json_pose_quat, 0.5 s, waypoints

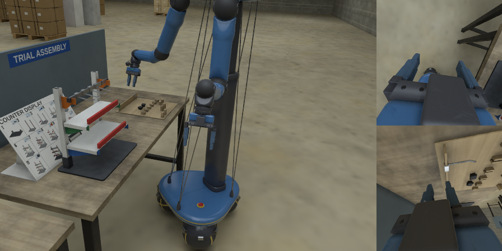R 238 -624 860, 34 30 -89, -71 70 -4, 32. L 378 513 963, 24 25 -94, 77 -64 3, 94. Base. Camera 963 1387 1537, -47 -77 -42, -86 50 4
{"right": {"position": [0.238, -0.624, 0.860], "rotation": [0.221, -0.380, 0.895, 0.074], "gripper": 0.032}, "left": {"position": [0.378, 0.513, 0.963], "rotation": [0.062, -0.891, -0.419, -0.164], "gripper": 0.094}, "base": [0.000, 0.000, 0.000]}

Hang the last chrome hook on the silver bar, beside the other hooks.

{"right": {"position": [0.216, -0.625, 0.858], "rotation": [0.220, -0.380, 0.896, 0.074]}, "left": {"position": [0.379, 0.513, 0.963]}, "base": [0.000, 0.000, 0.001]}
